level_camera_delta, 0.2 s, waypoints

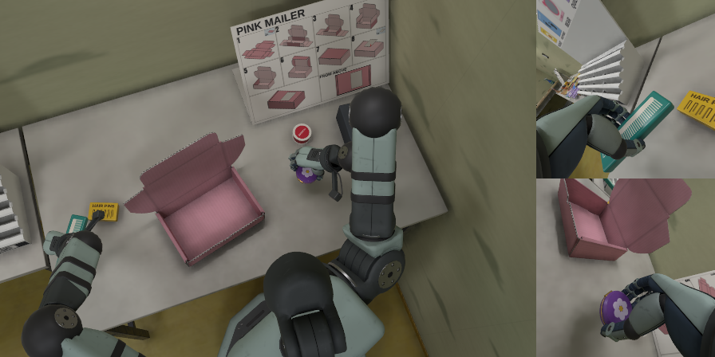R 101 1247 450, 0 100 0, -90 0 43, 52, tips 13 4 105, 17 68 105, 3 68 105, -11 61 102. L -481 1252 265, 2 99 10, 98 0 -22, 35, tips 13 -14 104, 18 -62 105, 3 -62 105, -11 -62 102. Base. Camera 2143, 0 95 33, 100 0 0

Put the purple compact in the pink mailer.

R469497497500501501485t501518499i499486498m500496499r500500500 L512498492500509500486t499485497i500508498m501504499r501503499
